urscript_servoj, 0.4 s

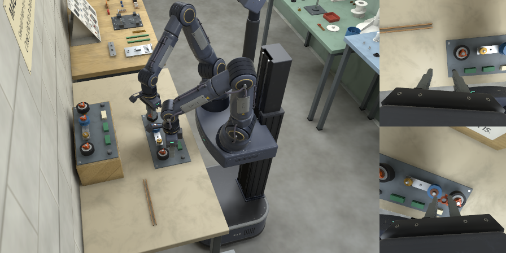R joints -34 30 -11 110 -17 50 9, 397 -77 101, 0 -1 -100, 44 -90 0, 24. L joints -37 13 -30 119 -17 53 8, 360 192 138, 0 -1 -100, -18 -98 1, 50. Torso joints 530. Camera 551 1184 1304, -18 -68 -71, -97 26 0
servoj([-0.5849, 0.5284, -0.1992, 1.9199, -0.2973, 0.8675, 0.1657]) # right
rq_move(199) # right
servoj([-0.6508, 0.2221, -0.5233, 2.0811, -0.2890, 0.9320, 0.1384]) # left
rq_move(139) # left
set_torso([0.530])

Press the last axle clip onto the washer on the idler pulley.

servoj([-0.6169, 0.5980, -0.1677, 1.9310, -0.3015, 0.8025, 0.1804]) # right
rq_move(255) # right
servoj([-0.4819, 0.0785, -0.6239, 2.0526, -0.3581, 1.0032, -0.1257]) # left
